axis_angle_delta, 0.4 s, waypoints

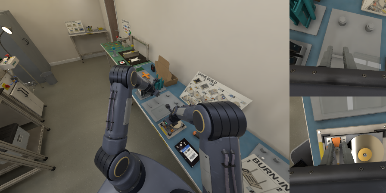R 460 72 49, 13 22 -97, 86 -50 0, 20. L 652 249 126, 60 -22 -77, -34 -94 0, 24. Camera 44 41 736, 61 34 -72, 49 -87 0

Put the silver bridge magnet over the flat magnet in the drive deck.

right position: -0.1 -0.1 1.0; rotation: -0.15 -0.06 0.99 0.5; gripper: 3.0
left position: 0.0 0.0 0.0; rotation: 0.99 -0.05 0.10 0.1
